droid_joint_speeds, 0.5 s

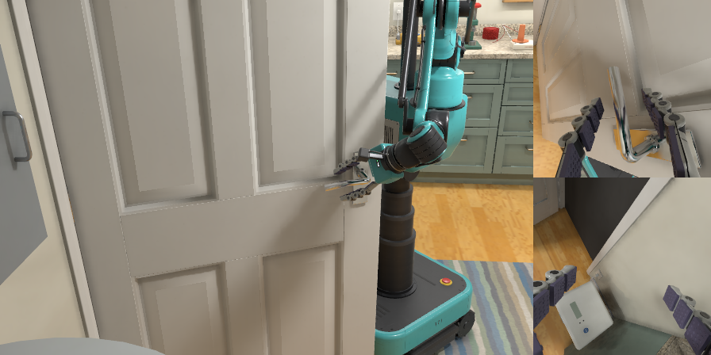R joints 67 -8 142 38 64 94, 310 -461 1134, 67 -19 -72, 6 -95 30, 116. L joints 36 60 134 52 108 -36, 605 355 1022, 20 -78 -59, -23 -62 75, 58. Torso joints 280. Camera 1477 1284 1641, -51 -75 -43, -81 58 -5

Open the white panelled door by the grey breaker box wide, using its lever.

[0.00, 0.00, 0.00, 0.00, 0.00, 0.00, 0.00, 0.19, -0.47, -0.01, -0.24, -0.24, -0.47, 0.25, 0.000]
